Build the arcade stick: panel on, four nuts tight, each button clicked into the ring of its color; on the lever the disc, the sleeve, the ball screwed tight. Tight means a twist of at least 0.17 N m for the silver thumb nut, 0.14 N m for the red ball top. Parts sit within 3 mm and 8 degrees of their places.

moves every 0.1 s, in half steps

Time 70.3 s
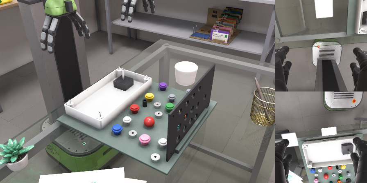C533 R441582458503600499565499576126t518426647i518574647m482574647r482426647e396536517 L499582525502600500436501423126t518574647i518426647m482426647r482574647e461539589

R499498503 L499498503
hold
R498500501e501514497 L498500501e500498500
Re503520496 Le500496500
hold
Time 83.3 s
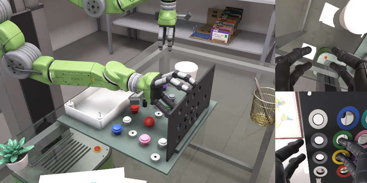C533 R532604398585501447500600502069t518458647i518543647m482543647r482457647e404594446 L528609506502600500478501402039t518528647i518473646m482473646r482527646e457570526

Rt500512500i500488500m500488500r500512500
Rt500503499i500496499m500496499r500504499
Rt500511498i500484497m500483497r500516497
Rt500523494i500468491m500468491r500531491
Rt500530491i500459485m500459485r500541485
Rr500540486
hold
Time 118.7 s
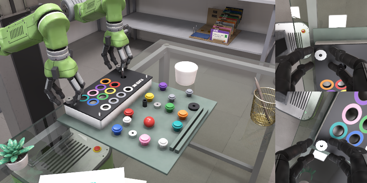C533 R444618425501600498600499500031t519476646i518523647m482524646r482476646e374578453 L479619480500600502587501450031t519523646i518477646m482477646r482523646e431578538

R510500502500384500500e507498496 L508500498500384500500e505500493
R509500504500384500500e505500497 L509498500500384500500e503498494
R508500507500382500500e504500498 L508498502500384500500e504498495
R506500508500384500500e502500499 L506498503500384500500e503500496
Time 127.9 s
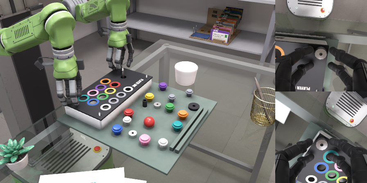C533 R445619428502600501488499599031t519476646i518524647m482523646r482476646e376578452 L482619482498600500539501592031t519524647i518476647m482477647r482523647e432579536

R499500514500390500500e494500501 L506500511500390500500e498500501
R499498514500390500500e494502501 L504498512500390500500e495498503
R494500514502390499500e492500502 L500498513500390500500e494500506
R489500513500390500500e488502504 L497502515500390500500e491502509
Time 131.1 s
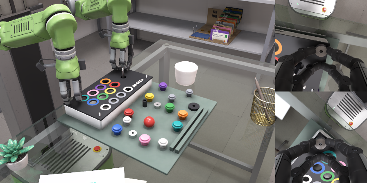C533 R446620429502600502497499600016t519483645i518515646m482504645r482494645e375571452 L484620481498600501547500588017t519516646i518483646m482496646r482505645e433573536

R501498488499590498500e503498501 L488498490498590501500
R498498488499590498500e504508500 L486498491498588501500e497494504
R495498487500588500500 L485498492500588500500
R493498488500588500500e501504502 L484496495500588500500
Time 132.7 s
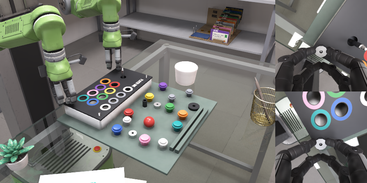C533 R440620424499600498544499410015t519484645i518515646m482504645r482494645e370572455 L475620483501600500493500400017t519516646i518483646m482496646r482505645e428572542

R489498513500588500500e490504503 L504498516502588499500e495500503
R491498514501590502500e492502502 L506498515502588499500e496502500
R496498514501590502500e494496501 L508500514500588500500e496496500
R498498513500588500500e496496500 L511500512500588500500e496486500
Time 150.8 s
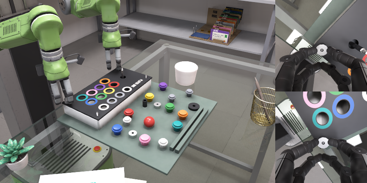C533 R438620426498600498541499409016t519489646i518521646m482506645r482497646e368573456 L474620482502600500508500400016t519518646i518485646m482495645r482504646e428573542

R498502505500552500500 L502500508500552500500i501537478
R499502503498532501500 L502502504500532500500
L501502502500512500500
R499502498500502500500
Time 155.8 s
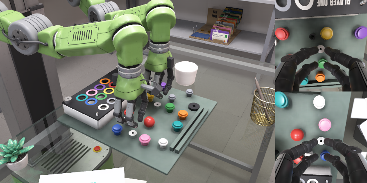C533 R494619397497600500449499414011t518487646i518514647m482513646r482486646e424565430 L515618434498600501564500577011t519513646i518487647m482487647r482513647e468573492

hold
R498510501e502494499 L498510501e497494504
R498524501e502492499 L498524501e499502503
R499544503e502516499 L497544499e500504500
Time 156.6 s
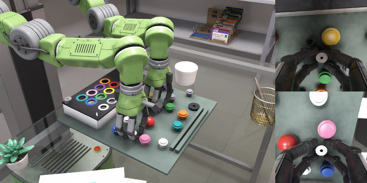C533 R494631397497600500449498414011t518487646i518513646m482513646r482486646e424569430 L515631433498600501564500577011t519513646i518487647m482487646r482513647e467575493

L497504504
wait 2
Rt500502500i500498500m500498500r500502500 Lt500498500i500502500m500502500r500497500
Rt500504500i500495500m500496500r500504500 Lt500495500i500504500m500505500r500495500
hold
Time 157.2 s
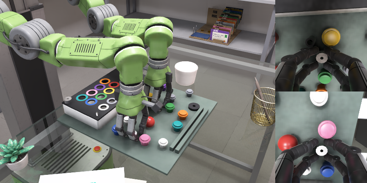C533 R494631397498600500449498414008t518488646i518512646m482512646r482488646e424569430 L515631433499600501564500577007t519512646i518488646m482488646r482512647e467576493

Rt500504500i500495500m500496500r500504500 Lt500495500i500505500m500505500r500495500
Rt500504500i500495500m500496500r500504500 Lt500495500i500504500m500505500r500495500
Rt500504500i500495500m500496500r500504500 Li500504500m500505500r500495500
Rt500504500m500496500r500504500 Lt500496498i500506497m500506497r500494497
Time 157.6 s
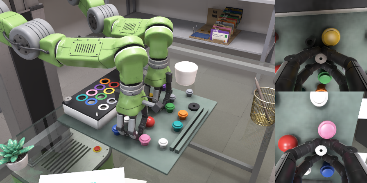C533 R494631397498600500449498414000t518493646i518507647m482508646r482492646e424569430 L515631433499600501564500577000t519506647i518492647m482493647r482507647e467576493

Rt500501500i500499500m500499500r500501500 Lt500485492i500522488m500521488r500478488
Rt500510495i500485492m500486493r500514493 Lt500476485i500534478m500534477r500466477
Rt500519488i500471482m500473483r500527483 Lt500474484i500537475m500537474r500463474
Rt500525483i500463473m500465474r500535474 Lm500534476
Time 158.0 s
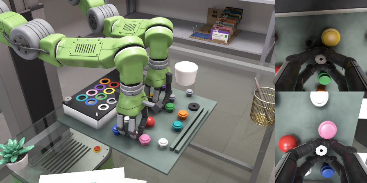C533 R494632397498600500449499414000t518495646i518506646m482505645r482495645e424569430 L515632433499600501564500577000t519503645i518496645m482497645r482504645e467576493

R496500502t500525484m500465475 Li500534476
R496496502i500466476m500469478r500531478 L498496501r500466476
R498490501 L497492504
R498484501 L497486504
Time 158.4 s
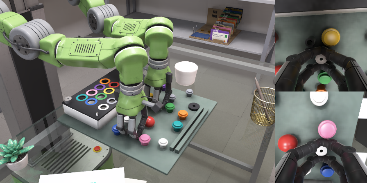C533 R494631397497600500449499414000t519497644i518504645m482503644r482497644e424569431 L515631433498600501564500577000t519503645i518496645m482496645r482504645e467576493

R499476503t500522486 L498480501r500465475
R499462503 L499464498m500535475r500465474
R499446503 L500448500
R496438502501492502500i500465475 L499438503500498500500r500464474
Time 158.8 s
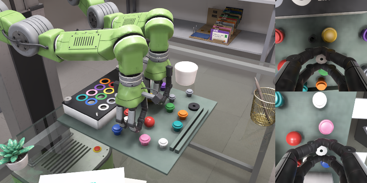C533 R494623397498600500449499414000t519497644i518504646m482504644r482496645e424566431 L515624433499600501564500577000t519503645i518498644m482496646r482505646e467573493

R492438502501478502500 L498438505500494500500
R488454504500452500500i500464474 L496450518500474500500
R484474508500424500500m500468477r500533476 L493466533501452502500
R483484511501410502500 L489478547501432502500t499474483
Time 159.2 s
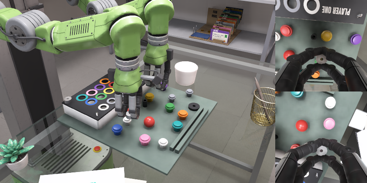C533 R493613398498600499483499402000t519498644i518505646m482504644r482496645e423563431 L514613437498600500548501588000t519505646i518497644m482497645r482504646e467570494

R482488512501406502500e495520503 L485486558500416500500e482506539
R482490512500404500500e495526503 L485494562500410500500e478498544
R481494510500402500500e493522504 L487498561501408502500i500531478e480494543
R482496509501402502500i500463472e495520503 L487502561501406502500m500535474e477496542
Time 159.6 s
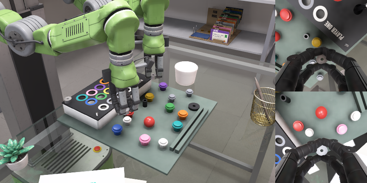C533 R490611400499600498553498415000t519499643i518505647m482503644r482496645e420568432 L511611450499600498483502599000t519505647i518499644m482496646r482505646e461571504

R482498509501402502500i500464473e493510504 L487506561503408501500r500463473e476498540
R482498509500402500500 L486508559503410501500e476502540
R481498510500402500500 L487508557501414502500e475504538
R482500512500404500500 L488508550500426500500e478504532
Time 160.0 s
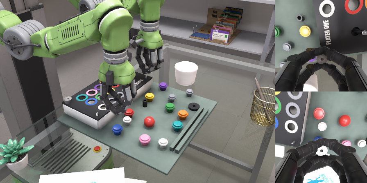C533 R486611403501600497597499474000t519499643i518506647m482503644r482495645e418571434 L508613462499600498425501566000t519506647i518499644m482496646r482505646e455572514

R484498513500404500500 L493506538502442499500e484504522
R482500512499402503500i500462471 L495506525503462501500e491506514
R482498509501402502500i500461471e499506503 L497506515501476502500e497506506
R482498509501404502500 L498504508
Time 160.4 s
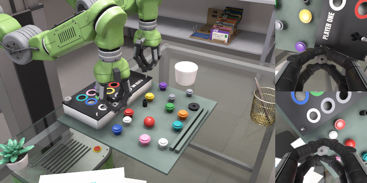C533 R482611407502600499588499547000t519499643i518507648m482503644r482494646e415575435 L507614468500600498407500538000t519507647i518499644m482496646r482505646e452573517

R479500511500404500500
R479502511500402500500
R479502511500404500500
R479502511500404500500
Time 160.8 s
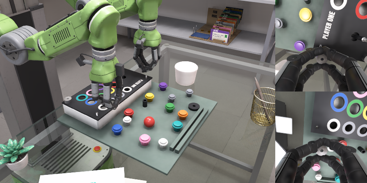C533 R477611409503600500534499594000t519499643i518507648m482503644r482494646e411576437 L507614469500600498407500537000t519507647i518499644m482496646r482505646e452573518

R480502513500402500500
R482500512500402500500
R482500512501402502500
R482500512500402500500
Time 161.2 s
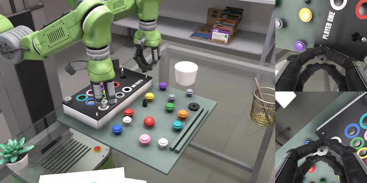C533 R472611411502600502461499592000t519499643i518507648m482503644r482494646e407576439 L507614469500600498407500537000t519507647i518499644m482496646r482505646e452573518

R482502512500404500500
R482502512498406501500
R483502511500408500500
R487502509500420500500
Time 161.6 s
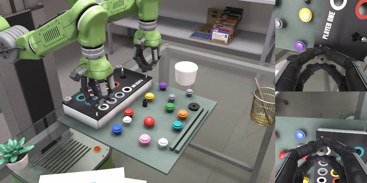C533 R468612413500600503410499543000t519499643i518507648m482503644r482494646e403577441 L507614469500600498407500537000t519507647i518499644m482496646r482505646e452573518

R488504507500436500500
R489506506500456500500
R493504504500474500500
R497500504500488500500
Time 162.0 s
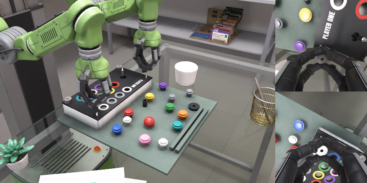C533 R466613413499600502400499508000t519499643i518507648m482503644r482494646e401578442 L507614469500600498407500537000t519507647i518499644m482496646r482505646e452573518

hold
hold
hold
R498504492 L498504492
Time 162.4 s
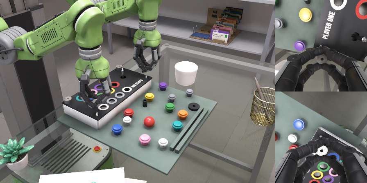C533 R466613413499600503400499507000t519499643i518507648m482503644r482494646e401578442 L507614468500600498407500537000t519507647i518499644m482496646r482505646e452573518

R498510483 L495508482
R498514479e500500496 L494510480
R498516479 L495512482
R498514488 L496512488
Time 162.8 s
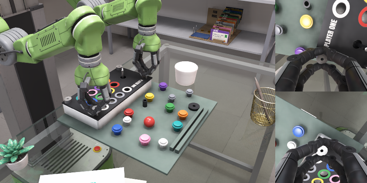C533 R466617409499600503400498507000t519499643i518507648m482503644r482494646e402579440 L506617464499600499407500537000t519507647i518499644m482496646r482505646e453574515

R496512497 L499512498
hold
hold
hold
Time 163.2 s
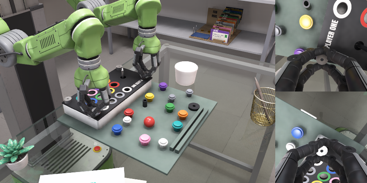C533 R466618409499600503400499507000t519501642i518508648m482503644r482494646e401580440 L506618464500600498407500537000t519507647i518499643m482498645r482504646e453576515

Rt499514492i500465476m500473483r500531480 L498500501
R500500500 Lt500471481
R498504501m500473482r500532479 L498502501m500534475
R498508501r500530480 L498506501i500530479m500533476r500464474
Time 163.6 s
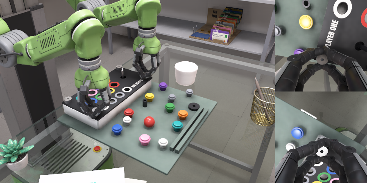C533 R466619409499600503400499507000t519501642i518508648m482501643r482495646e401581440 L506619464500600498407500537000t519507648i518499643m482497645r482505646e453576516

Rt500506496i500475484m500485490r500520487 Lt500481488i500519488m500522485r500475483
Rt500489502i500497494m500505499r500500496 Lt500500496i500496499m500499497r500498495
R498500501t500479504i500513498m500520503r500485500 Lt500514499i500479503m500482501r500516499
Rt500478505i500515500m500521504r500484501 Lt500515499i500477504m500481502r500517500
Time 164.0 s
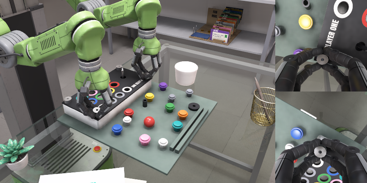C533 R466619409499600503400499507009t519487645i518512645m482512644r482487645e401581440 L506620464500600498407500537009t519515646i518490644m482489645r482512645e453576516

Ri500515502 Lt500512501r500516502
L498500501r500508501
Ri500503500r500497500
R499498503500494500500 L499498503500494500500m500498500
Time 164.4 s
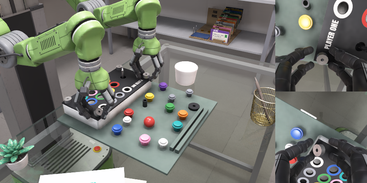C533 R466619409499600503400499506030t519477647i518523647m482523647r482477647e401581440 L506620464499600498407500537030t519523647i518477646m482477646r482524646e453576516

R497496511500468500500e497494504 L499494512500472500500
R494494519500442500500e492496506 L499492519499448498500
R489496522500430500500e485502510 L493496522499438498500
R485500519500434500500e487510509 L491502521500440500500e495508507
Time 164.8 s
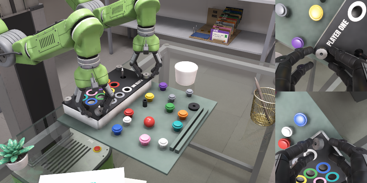C533 R464619412498600502407499464031t519477647i518523647m482523647r482477647e399581442 L505619468501600498400501499031t519523647i518477646m482476646r482524646e452578517

R490500510500460500500 L493500513501462502500e496506505
R495500503500486500500t500504500i500497500m500497500r500503500 Lt500497500i500502500m500502500r500498500
Rt500506500i500495500m500495500r500505500 Lt500495500i500504500m500504500r500496500
R500500500t500501500i500495500 Lt500495500i500504500m500504500r500496500
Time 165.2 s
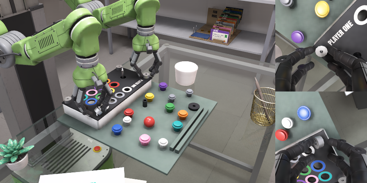C533 R464619412498600501412499453026t519479648i518520647m482520647r482480647e398582442 L505619469500600498401500488025t519520647i518479646m482479646r482521646e451579518

R498500501t500500499i500495500m500495500r500505500 Lt500495500i500504500m500504500r500496500
Ri500495500m500495500r500505500 Lt499500500i500504500m500504500r500496500
Ri500495500m500495500r500505500 Li500504500m500504500r500496500
Ri500495500m500495500r500505500 Li500499500m500504500r500496500
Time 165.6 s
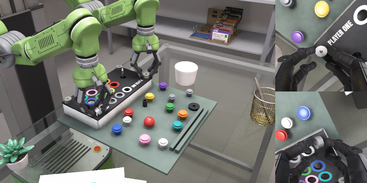C533 R464619412498600501411499453021t519477647i518515647m482515647r482485647e398582442 L505619469500600498401500488022t518519647i518482647m482483646r482517646e451579518

Ri500494500m500495500r500505500 Li500499500m500504500r500496500
Ri500494500m500495500r500505500 Lt501500500m500504500r500496500
Ri500494500m500495500r500505500 Lm500504500r500496500
Ri500494500m500495500r500505500 Lm500504500r500496500
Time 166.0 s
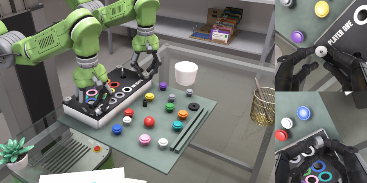C533 R464619412498600501411499454016t519477647i518509647m482509647r482491647e398582442 L505619469500600499401500489023t519520647i518480647m482488646r482512646e451579518

Ri500499500m500495500r500505500 Lm500504500r500496500
Rt500506498i500492496m500493497r500507497 Lm500505500r500496500
Rt500517494i500477487m500480488r500520488 Lm500505500r500495500
Rt500526488i500465476m500468477r500532477 Lm500505500r500495500
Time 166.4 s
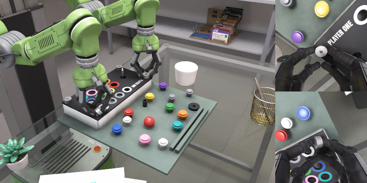C533 R464619412498600501411499454010t519480646i518506646m482505645r482495645e398582442 L505619469500600499401500489023t519520647i518480647m482493647r482508647e451579518

Rt500527487i500463474m500466475r500534475 Lt500498500i500501500m500501500r500499500
Rm500466476r500534476 Lt500488496i500517494m500515493r500486493
Lt500497500i500503500m500503500r500497500
Rt499523489 Lt500495498i500507498m500508497r500492497
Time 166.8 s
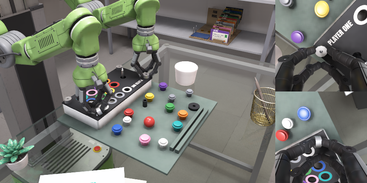C533 R464619412498600501411499454005t519483645i518504645m482505645r482495645e398582442 L505619469500600499401500489020t519518647i518482647m482494647r482507647e451579518

Lt500484493i500522491m500522488r500478488
Lt500474487i500535481m500534476r500466476
Lt500472485i500538477m500536472r500463473
hold
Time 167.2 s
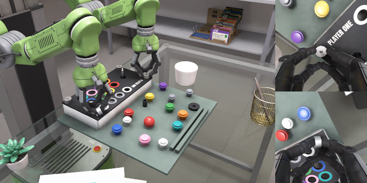C533 R464619412498600501411499454006t518483645i518504645m482505645r482495645e398582442 L505619469500600499401500489017t519516646i518483646m482496646r482505646e451579518

R499502503500502500500 L499498503499502498500i500537478m500536474
R499502503500512500500 L501498502499510498500
R500502504502524499500 L503498501500522500500
R505502504502540499500 L507498501500542500500
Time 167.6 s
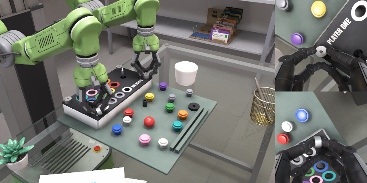C533 R464619412499600502406499466006t518483645i518504645m482505645r482495645e398582443 L505619469500600498400500501016t519516646i518483646m482496646r482505646e451579518

R507502505501556502500 L510498502500558500500
R509502504501574502500 L511496499500572500500
R513502502500586500500 L512496498500584500500
R513504500500590500500e504476500 L513496495499590498500e505492497
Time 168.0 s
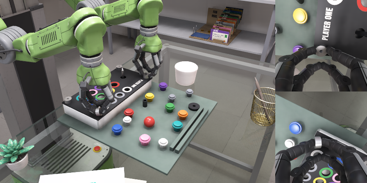C533 R466619413499600502402499522006t518483645i518505645m482505645r482495645e400578442 L508619468499600499417500556016t519516646i518483646m482496646r482505646e453576517

R513504500502590499500 L510496493499590498500
R512504496501590497500 L508496489500590500500
R513504495499592498500 L507496487500590500500
R512504493500592500500 L504496486498590501500
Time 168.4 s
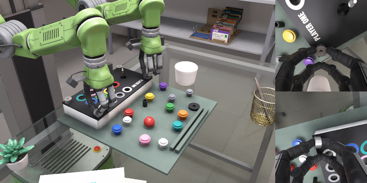C533 R469619413501600502439499579006t518483645i518505645m482505645r482495645e401573442 L510619466499600499472500596016t519516646i518483646m482496646r482505646e454573516

R509504491502590499500 L501498486498588501500
R506504490501590497500 L499498485500588500500
R504506486499590498500 L497498486500590500500
R501506486500592500500 L495498487500590500500
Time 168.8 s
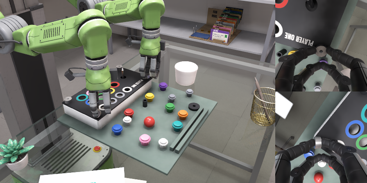C533 R471619411502600501502499600006t518483645i518505645m482505645r482495645e402569441 L510619463498600500539500592016t519516646i518483646m482496646r482505646e455570514

R497506486501592497500 L492498489500590500500
R495506487499590498500t501524489i499465476e496500497 L490500490500590500500
R492506486500590500500i499465476 L486500491500588500500
R489504488499592498500i499465476 L486500494500588500500
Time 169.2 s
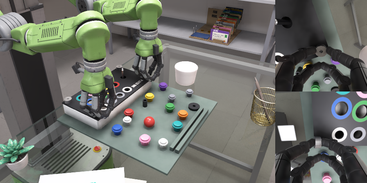C533 R471619408502600500565499576006t519483645i518505645m482505645r482495645e402567440 L508619461499600501588500547016t519516646i518483646m482496646r482505646e454568514

R487504489499592498500i499465475e489502501 L485500497500590500500
R485504490500590500500i499465475e493510499 L484500500500590500500e493498504
R485504492500590500500i499465475e492510502 L485498501501590502500e493504504
R484504495498592501500i499465475e490506503 L486500503501590502500e494504506
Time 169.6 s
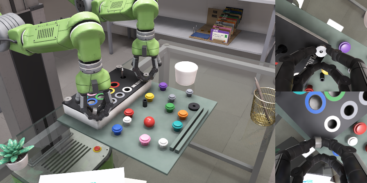C533 R469619406502600499598498518006t519483645i518504645m482505645r482495645e401567440 L506619460500600502598501480016t519516646i518483646m482496646r482505646e452567515

R484504500498592501500i499465475e489506506 L485500506500590500500e490502507
R483506502498590501500i499465475e489504506 L487500509500588500500e491506509
R484506504498590501500i499466475e489506506 L490500510500588500500e491504509
R485506506500592500500i499466475e489508506 L490500512500590500500e491504509
